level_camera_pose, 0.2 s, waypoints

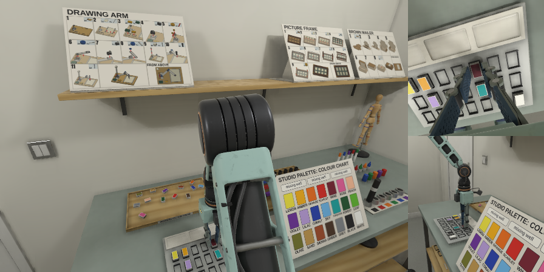R 35 623 480, 0 100 0, 95 0 32, 24. Base. Camera 667, 0 39 92, 100 0 0
R509656370500600500595500532024 B500500500

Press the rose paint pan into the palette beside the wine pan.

R504650372500600500593500537024
